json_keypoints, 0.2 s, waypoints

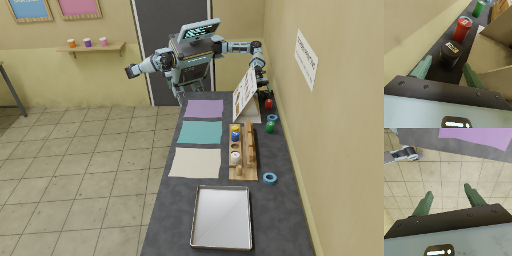R 389 -334 166, 0 1 -100, 99 -16 0, 76. L 700 320 46, 84 -20 -50, -23 -97 0, 76. Base. Camera 2244 -891 1112, -76 29 -58, 41 91 -9
{"right": {"points": [389.1, -335.2, 285.6, 341.6, -326.4, 165.7, 436.1, -342.2, 165.5]}, "left": {"points": [598.2, 344.2, 105.2, 688.5, 273.5, 45.7, 710.6, 366.7, 45.7]}, "base": [0.0, 0.0, 0.000]}

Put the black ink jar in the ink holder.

{"right": {"points": [388.9, -334.7, 285.4, 341.5, -326.1, 165.5, 436.1, -341.5, 165.4]}, "left": {"points": [603.0, 342.8, 104.8, 693.5, 272.9, 44.7, 714.8, 366.3, 44.4]}, "base": [0.3, 0.5, 0.000]}
